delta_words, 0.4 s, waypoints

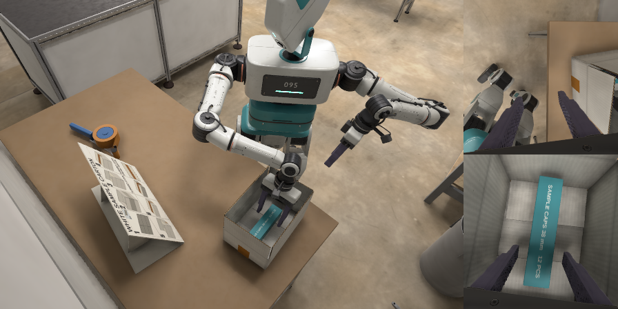R 169 1015 528, -16 97 -19, -78 0 62, 80. L 396 870 692, -29 96 -3, -58 -20 -79, 64. Base. Camera 1853, 2 78 63, 100 -3 0

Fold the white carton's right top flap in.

R right 3 up 101 near 1 tipaway 0 L left 39 up 21 near 18 tipaway 3 tipleft 2 B500500500
